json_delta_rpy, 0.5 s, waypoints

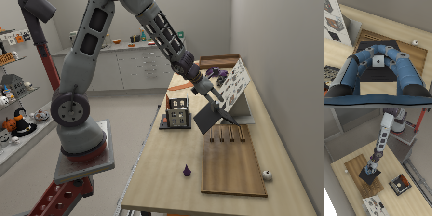R 780 33 247, 57 -8 -82, -11 -99 2, 0, tips 19 -4 145, 18 6 146, -18 20 148, -18 -18 147. Base. Camera 358 -757 702, 18 87 -46, 96 -26 -12

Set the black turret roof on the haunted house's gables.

{"arm": {"position": {"x": -25.7, "y": 158.8, "z": 49.2}, "rotation": {"roll": 1.5, "pitch": 0.7, "yaw": 34.6}, "thumb": {"thumb_x": 0.0, "thumb_y": 15.8, "thumb_z": -9.1}, "index": {"index_x": 0.0, "index_y": -23.7, "index_z": -13.7}, "middle": {"middle_x": 0.0, "middle_y": -31.2, "middle_z": -14.8}, "ring": {"ring_x": 0.0, "ring_y": 30.5, "ring_z": -14.7}}}
